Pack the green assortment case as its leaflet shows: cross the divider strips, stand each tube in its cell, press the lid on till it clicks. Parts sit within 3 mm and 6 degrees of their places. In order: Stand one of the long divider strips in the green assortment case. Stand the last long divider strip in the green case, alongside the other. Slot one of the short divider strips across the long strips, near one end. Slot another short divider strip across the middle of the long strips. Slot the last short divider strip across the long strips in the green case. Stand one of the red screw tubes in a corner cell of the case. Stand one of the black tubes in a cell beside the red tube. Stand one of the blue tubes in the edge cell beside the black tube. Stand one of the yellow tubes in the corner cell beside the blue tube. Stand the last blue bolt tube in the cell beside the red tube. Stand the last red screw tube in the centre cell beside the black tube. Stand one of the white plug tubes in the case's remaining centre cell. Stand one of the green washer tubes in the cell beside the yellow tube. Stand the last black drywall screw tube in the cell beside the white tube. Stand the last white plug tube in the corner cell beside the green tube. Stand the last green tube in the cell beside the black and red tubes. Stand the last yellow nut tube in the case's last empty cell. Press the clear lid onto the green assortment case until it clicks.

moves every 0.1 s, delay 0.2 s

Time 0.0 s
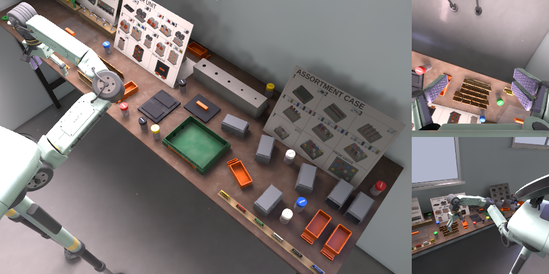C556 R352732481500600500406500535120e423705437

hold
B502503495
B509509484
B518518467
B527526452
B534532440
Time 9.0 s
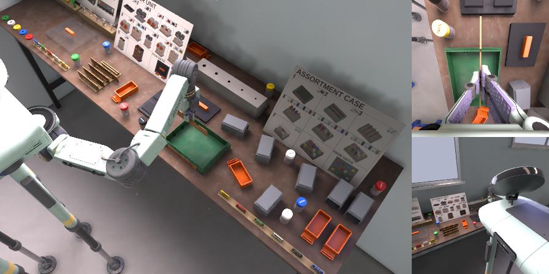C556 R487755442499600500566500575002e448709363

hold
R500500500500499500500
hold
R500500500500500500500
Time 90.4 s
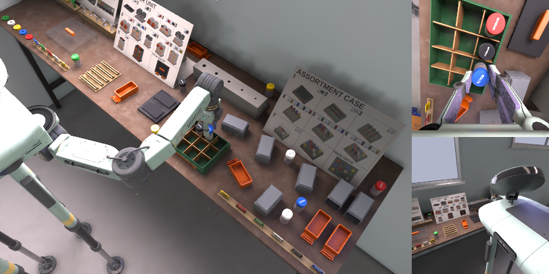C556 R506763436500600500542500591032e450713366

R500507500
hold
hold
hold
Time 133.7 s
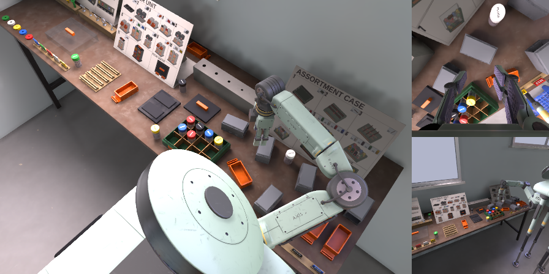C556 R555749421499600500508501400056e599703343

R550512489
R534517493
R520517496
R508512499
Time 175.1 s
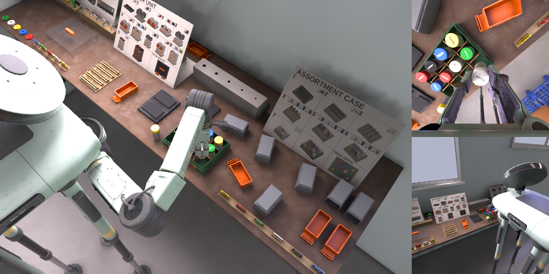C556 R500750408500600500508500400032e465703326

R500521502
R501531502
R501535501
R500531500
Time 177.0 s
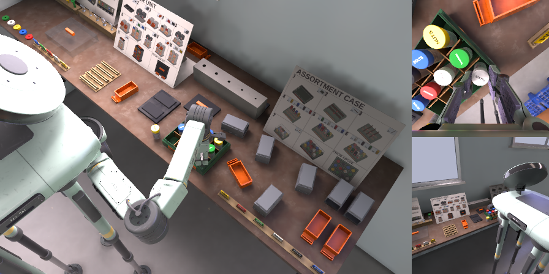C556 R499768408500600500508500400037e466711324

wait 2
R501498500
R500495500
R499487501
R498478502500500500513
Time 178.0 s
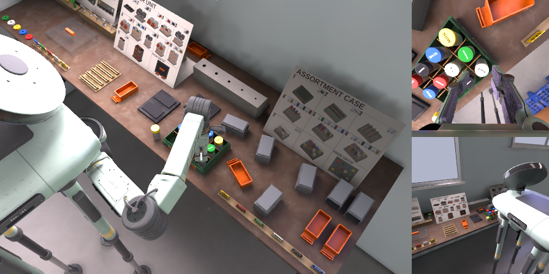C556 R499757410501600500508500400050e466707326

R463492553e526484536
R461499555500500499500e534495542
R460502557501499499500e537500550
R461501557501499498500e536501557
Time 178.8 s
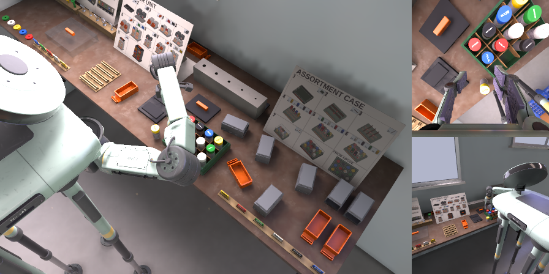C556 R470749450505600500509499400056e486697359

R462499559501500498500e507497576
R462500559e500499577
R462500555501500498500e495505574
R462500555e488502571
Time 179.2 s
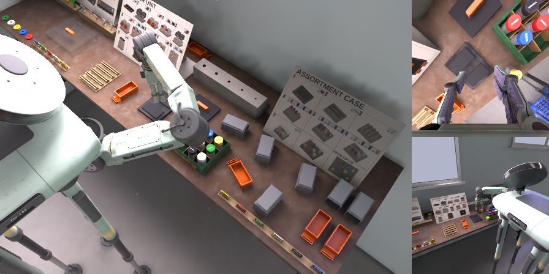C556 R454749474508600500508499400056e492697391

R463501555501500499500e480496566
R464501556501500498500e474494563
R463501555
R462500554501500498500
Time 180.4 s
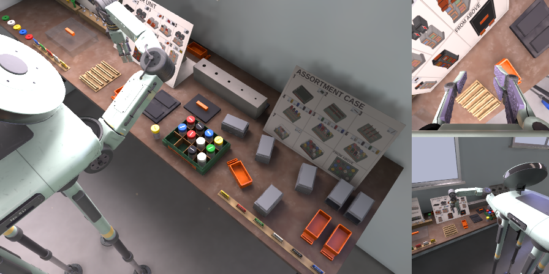C556 R417749526513599501508499400056e463696454

hold
B501503500
B501507500
B502513500
B503519500
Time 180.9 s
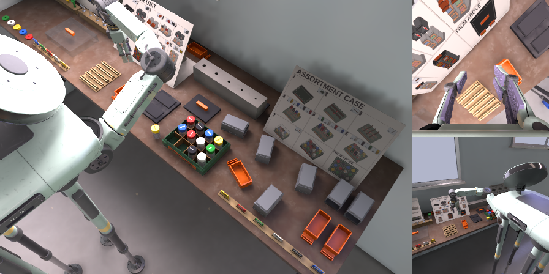C556 R417749526513599501508500400056e463696454

B505525500
B506529500
B506533500
B506536500
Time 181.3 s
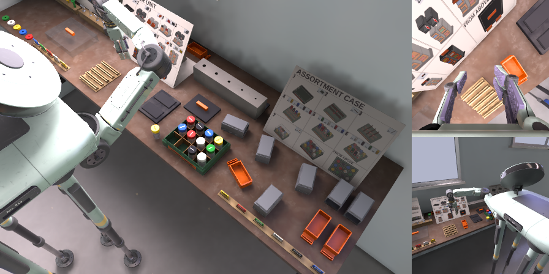C556 R412749532513599501508500400056e459696459

B507540500
B508543500
B508545500
B508545500
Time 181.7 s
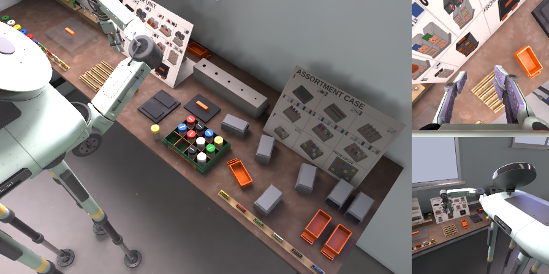C556 R403749543513599501508500400056e450696471

B509545499
B509545499
B508544500
B507541500
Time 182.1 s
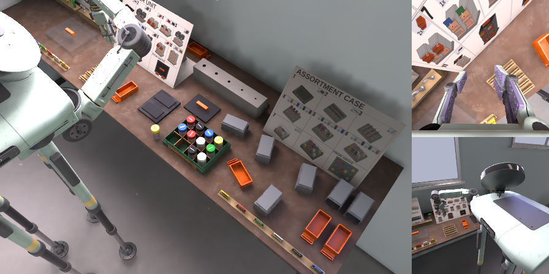C556 R392749558513599501508500400056e438696485

B507538500
B506535500
B506533500
B505529500
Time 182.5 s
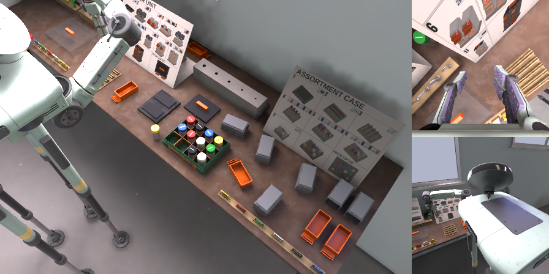C556 R381749572513599501508500400056e427696499

B504523500
B503517500
B503512500
R500500500 B502507500
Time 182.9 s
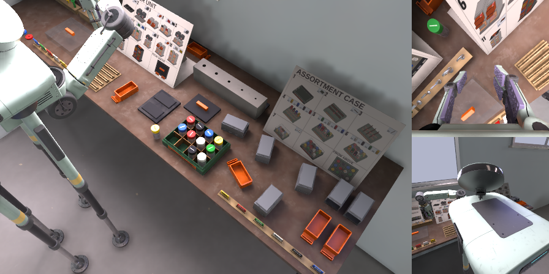C556 R374749582513599501508500400056e420696509

hold
hold
hold
R500500508
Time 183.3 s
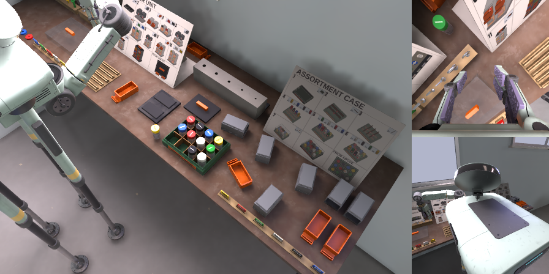C556 R372749585513599501508500400056e418696512

R500500518
R499500530
R500500541
R507500549
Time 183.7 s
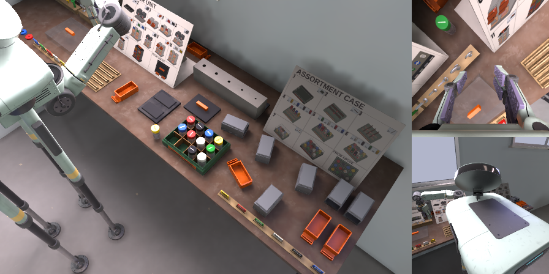C556 R372749588513599501508500400056e416697514

R518500550
R536500539
R549502525
R552509514
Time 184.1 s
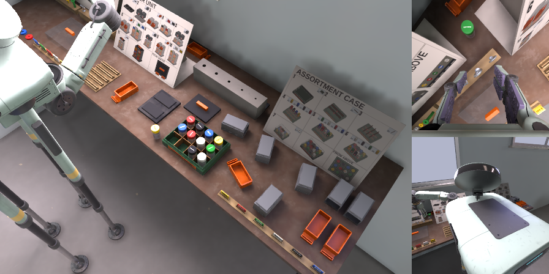C556 R374749606512599500508499400056e403701524

R543517508
R530519505
R517516503
R507509501
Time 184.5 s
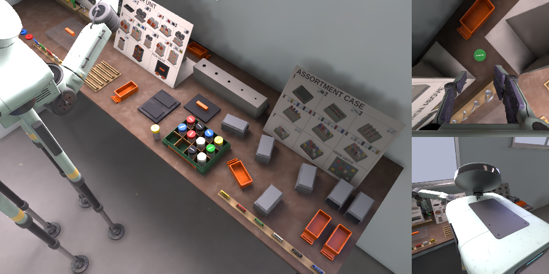C556 R393752614512599500508500400056e403705526

hold
hold
hold
hold
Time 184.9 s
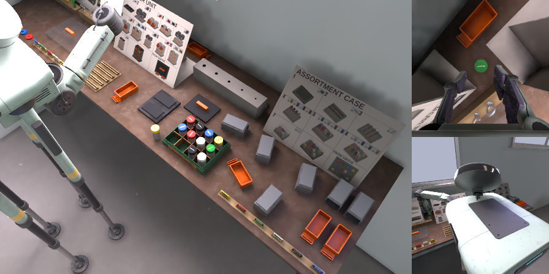C556 R397757614513599501508500400056e405708525

hold
hold
R499499501
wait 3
R502509499
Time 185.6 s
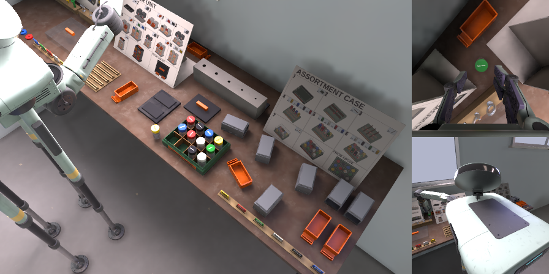C556 R397757615513599501508500400056e405707526

R504518498
R506525498
R507526499500500500470
R506522499
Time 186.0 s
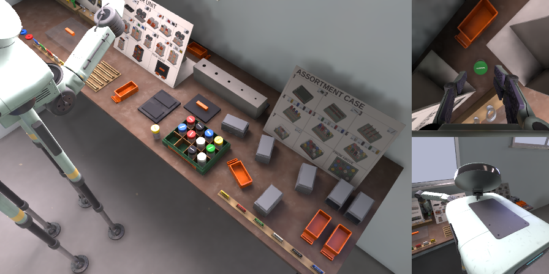C556 R398761614513599501508500400056e407709525

R505516500
R502508500
hold
hold
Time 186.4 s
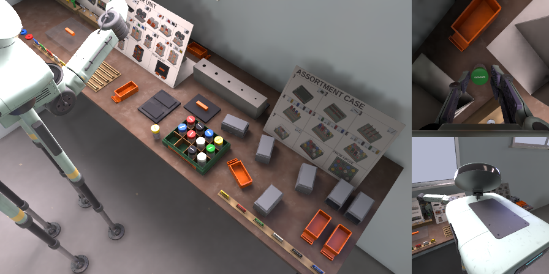C556 R400769614513599501508500400040e409713525

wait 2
R500498500500500500493
R498489500500500500504
R496479500
R490466500
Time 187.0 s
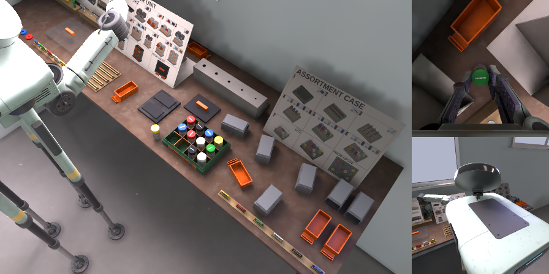C556 R400769614513599501508500400032e410713525

R486460499
R486463499
R490473499
R494486500
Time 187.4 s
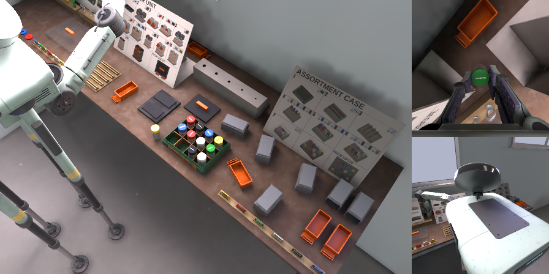C556 R397757614513599501508500400032e406707525

hold
hold
hold
hold
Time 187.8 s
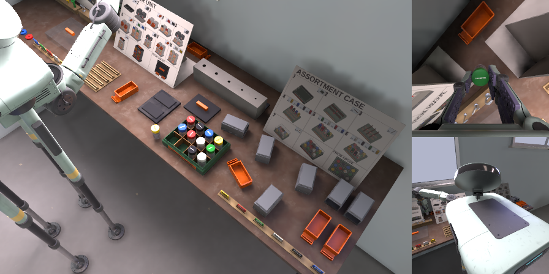C556 R394750614513599501508500400032e403704525

R497492495498500500500
R492484489497500500500
R487476478496501502500
R485473467496504503500
R488474455497508506500
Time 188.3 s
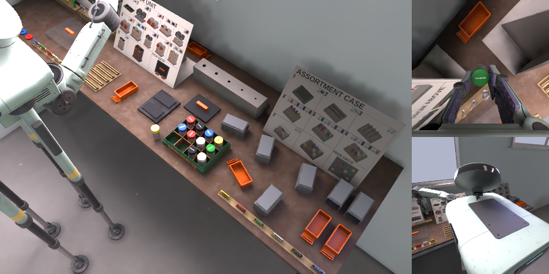C556 R392746611513599499508498400032e403703525

R494479448499511507500
R504485444500513506500
R512489443500514505500
R518495443500515504500
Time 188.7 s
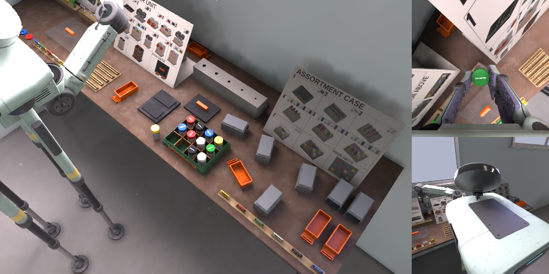C556 R388737592505600496497496400032e414695515

R523498442501515503500e538495443
R528501440501515502500e537503441
R531502439500515501500e535512442
R533501440500515501500e529512440
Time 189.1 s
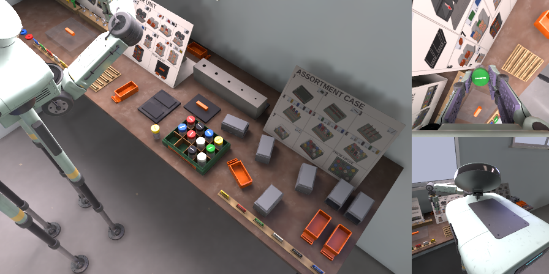C556 R396735569501600498477498403032e431691493

R534500441500515500500e522507437
R534500440499515500500e515504434
R535501439499515500500e510505432
R536501438499515500500e501500428
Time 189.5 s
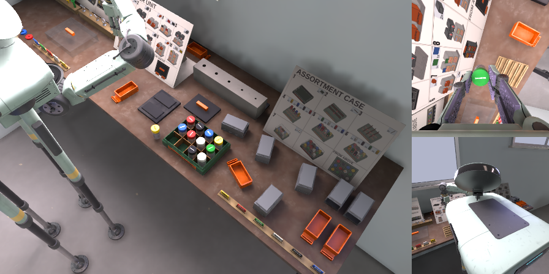C556 R410735545500600500457500410032e443694468

R537500439499515500500e495500428
R535499440499515500500e491503432
R533500441499515500500e489509437
R534501440499515499500e486513439
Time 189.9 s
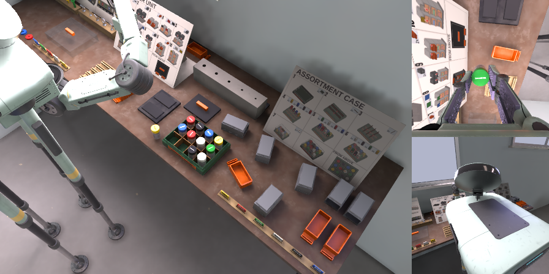C556 R425735520500600500439500421032e445695439

R534501440499515499500e480511441
R534501441499515500500e474505444
R534502440499515500500e469502448
R536502440498515499500e463494452
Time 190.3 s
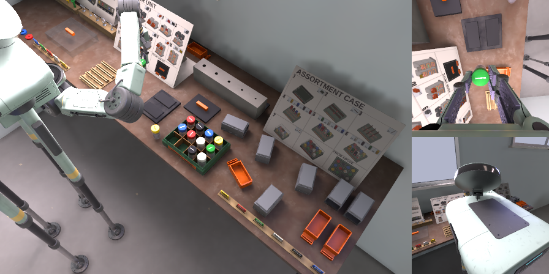C556 R438736497501600499424500435032e440700413

R537503440498515499500e464496459
R534501442498515499500e470502467
R533502442498515499500
R533503441497515498500
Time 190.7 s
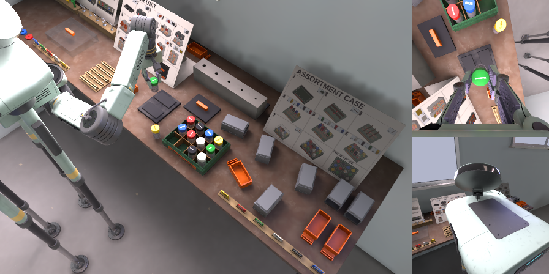C556 R453737473501600498412499452032e426699393

R533504440497515498500e471492480
R533508441496514498500e474490485
R534512442495514498500
R531519449496513499500
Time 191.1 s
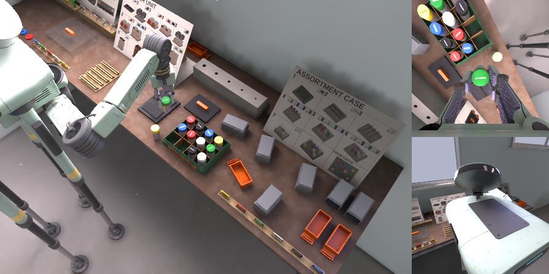C556 R467738449501600494404499472032e416701383

R527522455496511499500
R519521468497508499500
R512516480497505499500
R506510490
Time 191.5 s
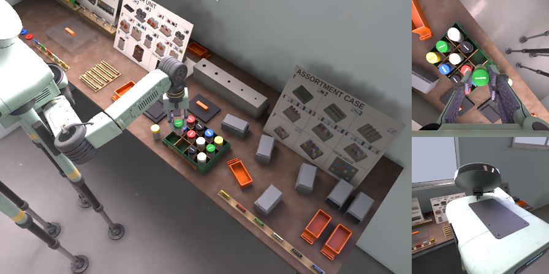C556 R479746428501599489401499489032e411702379

hold
hold
hold
R500507501
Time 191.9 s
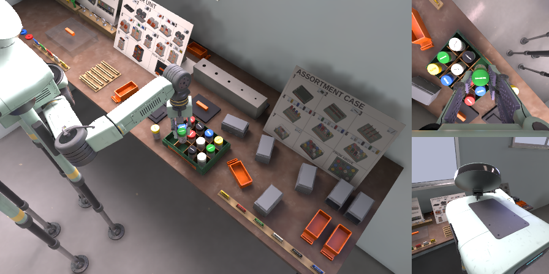C556 R481749425501599487400500492032e410703378

R499515501
R499523501
R500526500
R500527500
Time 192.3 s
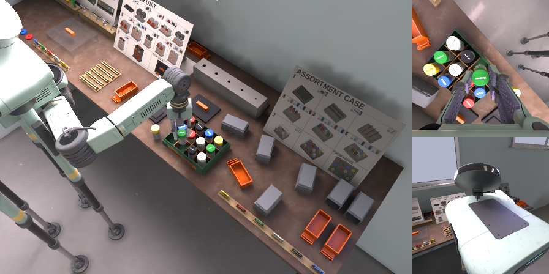C556 R481754425501599487400500492032e410705377

R501526501
R500521501
R500516501
R499508499
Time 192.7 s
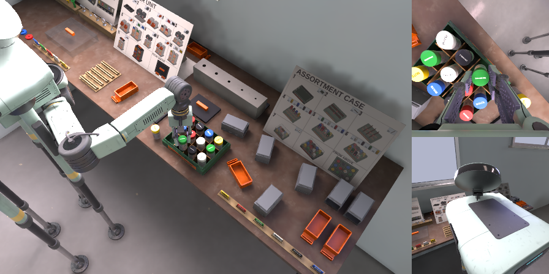C556 R481764425501599487400500492032e411709376

hold
R500499500
hold
hold
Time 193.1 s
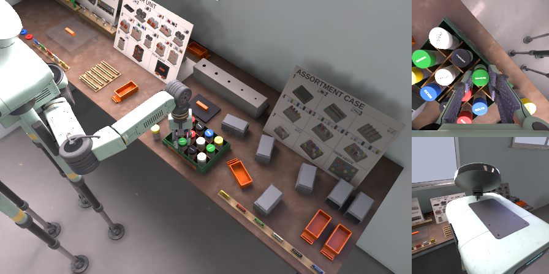C556 R481767425501599487400500492032e411711375

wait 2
R500500500
R500502499
R500504499500500500514
R500503500500500500510
hold
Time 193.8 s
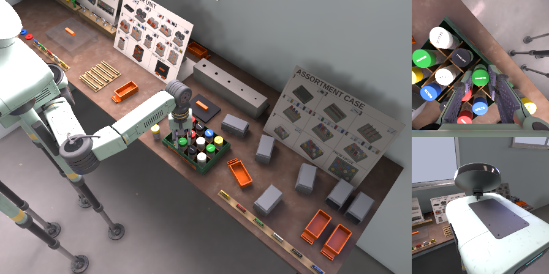C556 R481768425501599487400500492032e411711375

hold
hold
hold
hold
